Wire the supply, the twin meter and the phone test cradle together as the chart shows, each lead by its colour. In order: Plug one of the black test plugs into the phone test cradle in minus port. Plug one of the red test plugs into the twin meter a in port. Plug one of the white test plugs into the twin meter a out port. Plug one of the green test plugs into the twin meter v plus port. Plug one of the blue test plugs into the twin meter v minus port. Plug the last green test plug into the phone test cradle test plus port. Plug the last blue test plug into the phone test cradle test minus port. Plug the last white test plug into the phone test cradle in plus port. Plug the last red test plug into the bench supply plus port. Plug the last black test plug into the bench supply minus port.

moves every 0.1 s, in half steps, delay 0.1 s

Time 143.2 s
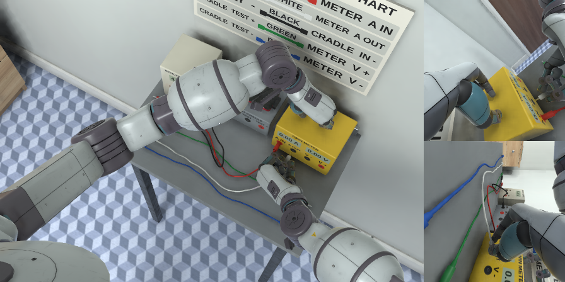C565 R552809375543553573415495553000t521546653i524572656m509554584e604712245 L568785396514596523412501548019t521468652i522412654m509446591e438762364

hold
R505502506
R505502506
R505502506
R505502506
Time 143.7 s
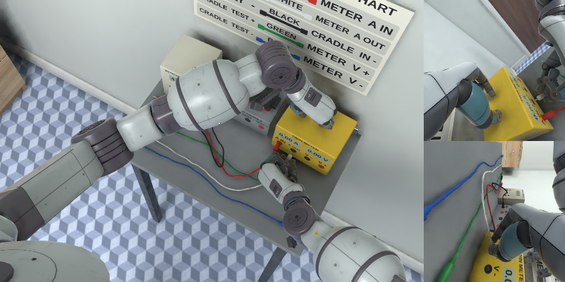C565 R553809375542554573415495552000t521546653i524572656m509554584e604712245 L568785396514596523412501548019t521468652i522412654m509446591e438762364

R505502506
R505502506e499494506
R505502506
R503502508
R503506506 L496526504
